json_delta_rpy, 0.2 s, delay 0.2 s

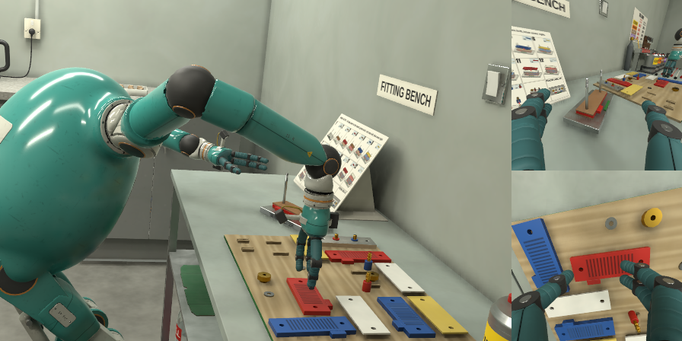R 316 -605 78, 0 0 -100, 46 89 0, 66, tips 0 -42 146, 12 41 146, -12 41 147. L 559 20 129, 42 -90 -8, -91 -42 0, 126, tips 0 75 145, 12 -74 147, -12 -74 147. Base. Camera -479 -1547 583, 54 80 -24, 84 -53 11

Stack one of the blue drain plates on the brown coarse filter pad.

{"right": {"position": {"x": -17.2, "y": -27.6, "z": -5.5}, "rotation": {"roll": 0.2, "pitch": 0.0, "yaw": 3.3}, "grip": 0.52}}
